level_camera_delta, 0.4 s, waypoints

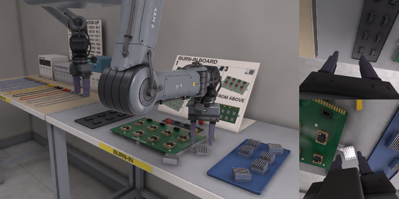R 173 354 799, 0 100 0, 98 0 -18, 46. L -300 280 1155, 0 100 0, 74 0 -68, 60. Base. Camera 403, 0 26 96, 100 -1 0

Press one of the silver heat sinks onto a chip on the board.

R502521500501496500500 L500500500500500500500
